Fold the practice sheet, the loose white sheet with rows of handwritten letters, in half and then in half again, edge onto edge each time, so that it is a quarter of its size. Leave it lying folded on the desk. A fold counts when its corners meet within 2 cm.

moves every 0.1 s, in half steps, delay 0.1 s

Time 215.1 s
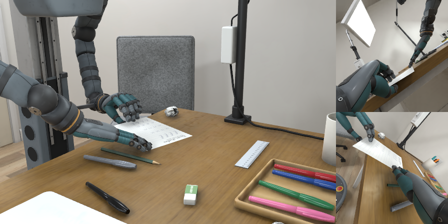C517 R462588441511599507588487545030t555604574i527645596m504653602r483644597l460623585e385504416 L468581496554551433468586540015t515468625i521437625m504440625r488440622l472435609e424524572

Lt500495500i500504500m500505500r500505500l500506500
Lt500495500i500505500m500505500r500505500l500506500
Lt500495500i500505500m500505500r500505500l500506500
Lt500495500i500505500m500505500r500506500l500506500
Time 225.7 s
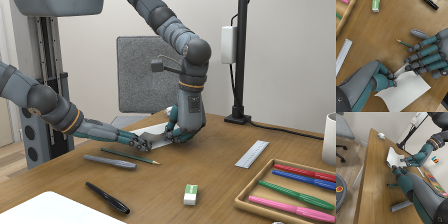C517 R462588441512599507588486545030t555604574i527645596m505653603r483644597l460623585e384504416 L498577460455571554468431565000t515459626i523448626m504449628r487453622l473451610e495511513

R491490495500500500500m499499501
R488488493501500497500m499500500
R486492493m500502499
R487494495m500502498
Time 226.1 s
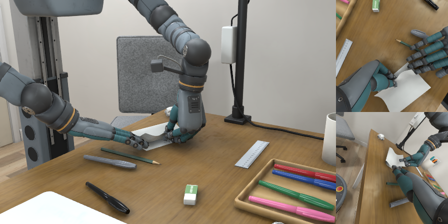C517 R460587439513599508588485545029t555604574i527645596m504652603r483644597l460623585e383502416 L498577460455571553468431565000t515459626i523448626m504449628r487453622l473451610e495510513

R485496496501498497500
R482496495
R480498496
R482492504501496497500
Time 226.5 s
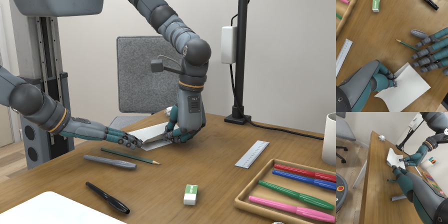C517 R457586438514599508587484546030t555604574i527645596m504653602r483644597l460623585e379501417 L498577460455571553468431565000t515459626i523448626m504449628r487453622l473451610e495510513

R480486518502492495500
R482484528504490494500
R486486531506488493500
R495492531505488491500
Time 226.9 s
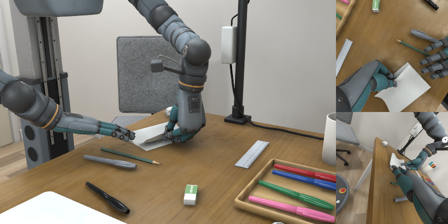C517 R453583442517598511584479551030t555604574i527645596m504654602r483644597l460623585e375499418 L498577460455571553468431565000t515459626i523448626m504449628r487453622l473451610e495510513

R507496534505490491500
R515498537504490494500
R520500542505492496500
R523500544503494496500
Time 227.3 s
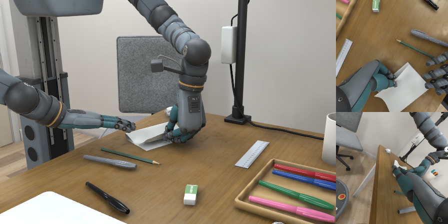C517 R454583449522596516578473556030t555604574i527645596m504654602r483644597l460623585e375502420 L498577460455571553468431565000t515459626i523448626m504449628r487453622l473451610e495510513

R525500544503494496500
R526500541503496496500
R524502537501496497500
R525504535
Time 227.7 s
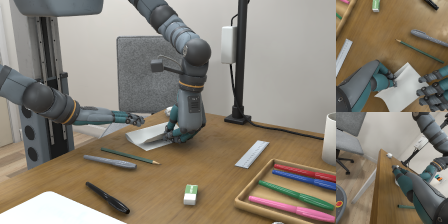C517 R459583457523595519576470558030t555604574i527645596m504654602r483644597l460623585e379506421 L498577460455571553468431565000t515459626i523448626m504449628r487453622l473451610e495510513

R525506530501498497500
R523508527
R522508523
R514506516
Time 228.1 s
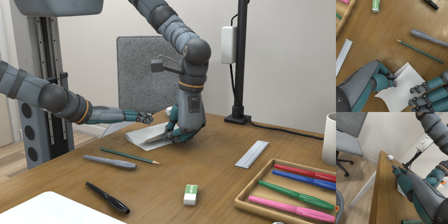C517 R465585464524595520574468560030t555604574i527645596m504654602r483644597l460623585e384510421 L498577460455571553468431565000t515459626i523448626m504449628r487453622l473451610e495510513

R506502508
hold
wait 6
R501500502
R501506502
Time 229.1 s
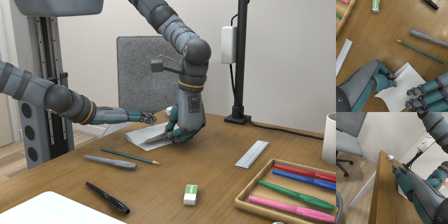C517 R467585466525595520574468560030t555604574i527645596m504654602r483644597l460623585e387512422 L498577460455571553468431565000t515459626i523448626m504449628r487453622l473451610e495510513

R501510502
R499512503
R499510503
R501510502
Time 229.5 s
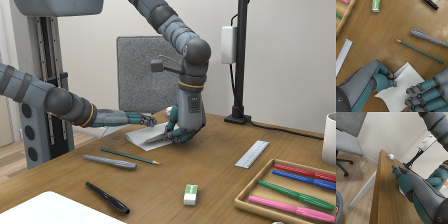C517 R467587465525595520574468560030t555604574i527645596m504654602r483644597l460623585e387513423 L498577460455571553468431565000t515459626i523448626m504449628r487453622l473451610e495510513

R501510502500500500500
R502510504
R499512503
R499510503
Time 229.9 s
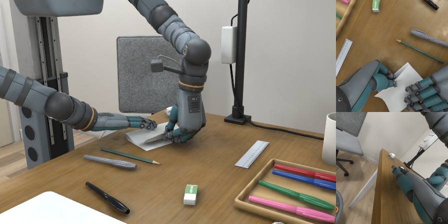C517 R467590466524595520574468560030t555604574i527645596m504654602r483644597l460623585e387515425 L498577460455571553468431565000t515459626i523448626m504449628r487453622l473451610e495510513

R501506502
R501506502
hold
R499504503
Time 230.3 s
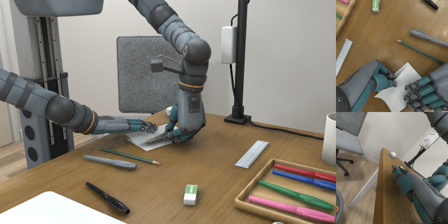C517 R467591466524595520574468560030t555604574i527645596m504654602r483644597l460623585e387516426 L498577460455571553468431565000t515459626i523448626m504449628r487453622l473451610e495510513

R500504500
R500504500m501499501
R499504503
R499506503
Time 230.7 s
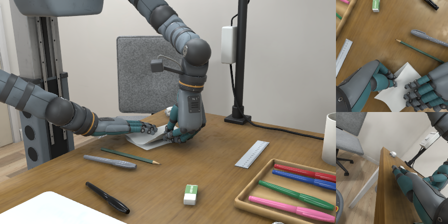C517 R467592465525595520574468560030t555604574i527645596m504654602r483644597l460623585e387517427 L498577460455571553468431565000t515459626i523448626m504449628r487453622l473451610e495510513

hold
R501504502
R501506502m499500500
R499506503
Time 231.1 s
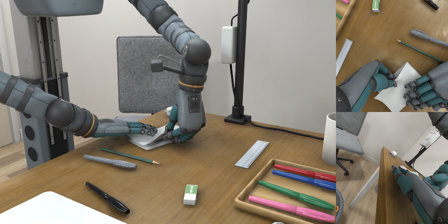C517 R467593466525595520574468560030t555604574i527645596m505653602r483644597l460623585e387518427 L498577460455571553468431565000t515459626i523448626m504449628r487453622l473451610e495510513

R498506501
R498508501
R499508503m499498503r500500501
Rm499497504
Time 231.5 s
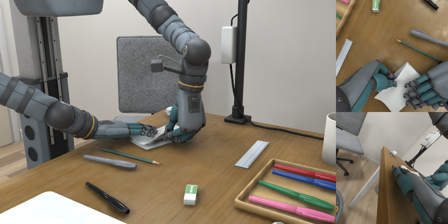C517 R467594466525595521574467559031t555604574i527645596m505655599r483646596l460623585e387518428 L498577460455571553468431565000t515459626i523448626m504449628r487453622l473451610e495510513

R499506503i499500500m499496505r500498502
Rr500498503
Rm500495506
Ri500500499m500495506r500497503
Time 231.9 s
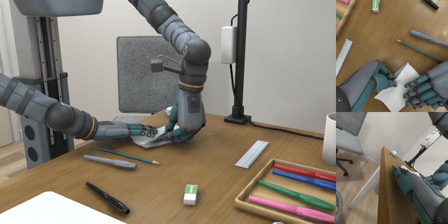C517 R467594466526594521573467559031t555604574i527645596m504656599r482646596l460623585e387519429 L498577460455571553468431565000t515459626i523448626m504449628r487453622l473451610e495510513

Rm500494506r500499501
R498502501i500500499m500494506
R499494503i501500498m500495506
R502488504i501501498m500495506r500500499
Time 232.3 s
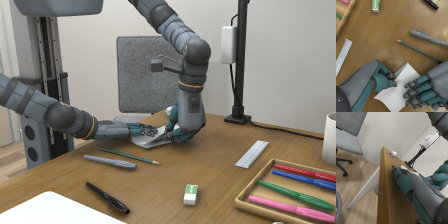C517 R468594466526594521573466559029t555604574i526643598m504654601r482645598l460623585e387519429 L498577460455571553468431565000t515459626i523448626m504449627r487453622l473451610e495510513

R505486506i501503496r500500499
R511488510m500498502r500502497
R515490513499500503500m500501499
R518492516499500503500i500502497m500503496r500503496
